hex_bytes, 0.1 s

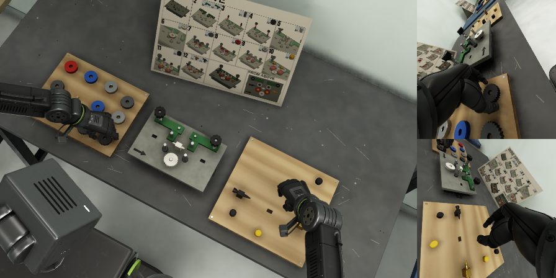R 289 1249 318, 0 100 -1, -30 1 95, 11, tips 13 23 104, 13 56 106, 5 36 63, -8 34 55, -18 33 50. L -192 1383 527, 3 100 -1, -100 3 4, 31, tips 13 -9 105, 13 -69 105, 5 -37 62, -8 -34 55, -18 -33 50. Base. Camera 1396, 7 93 36, 100 -8 0

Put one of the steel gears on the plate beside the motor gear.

800800800800800800DE4800800800800800800800800800800800800800800800800800800800800800A547FE7D88007FD81A800800800800800800800800800800800800800
